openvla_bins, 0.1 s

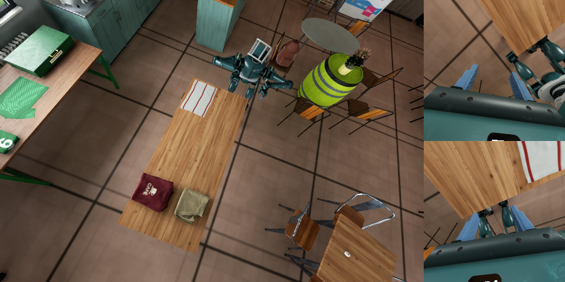R 254 -693 2101, -15 35 93, -83 -55 7, 69. L 567 -532 2091, -15 34 93, -30 -91 29, 70. Base. Camera 2724, 15 -34 -93

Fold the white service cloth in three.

128 128 128 128 128 128 160 128 128 128 128 128 128 162 128 124 128
